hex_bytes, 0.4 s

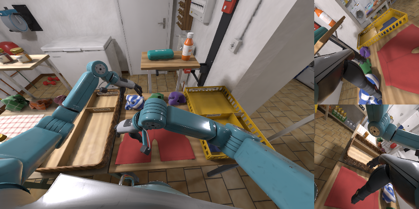R -112 429 187, 0 100 0, -96 0 29, 96, tips 15 -12 123, 21 106 124, 4 106 125. L -152 429 435, 0 100 0, -92 0 -40, 96, tips 15 12 123, 21 -106 124, 4 -106 125. Base. Head 9 49. Camera 642, 0 75 66, 100 0 0

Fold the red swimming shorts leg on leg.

7F68039538008008000008008008008008008008008008007F87FD960800800800000800800800800800800800800800800800800800800
